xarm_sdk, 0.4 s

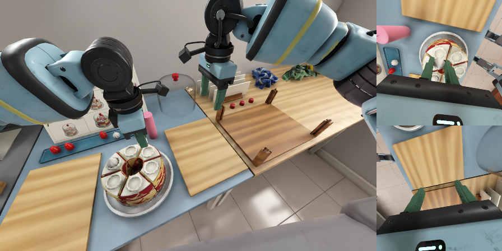R 540 -135 226, -1 1 -100, 97 25 0, 75. L 452 86 169, 0 0 -100, -98 -22 0, 26. Base. Camera 210 -12 460, 68 -10 -72, -15 -99 0
right.set_servo_cartesian([539.9, -134.8, 225.6, -179.8, -0.6, 104.8])
right.set_gripper_position(577)
left.set_servo_cartesian([451.6, 85.8, 169.0, -180.0, 0.0, -77.5])
left.set_gripper_position(200)
base.move(0.0, 0.0, 0.0)

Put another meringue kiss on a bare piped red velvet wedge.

right.set_servo_cartesian([539.9, -134.7, 225.7, -179.9, -0.6, 104.8])
left.set_servo_cartesian([450.3, 84.7, 163.8, -180.1, -0.1, -77.5])
left.set_gripper_position(156)
base.move(-0.2, -0.1, 0.0)
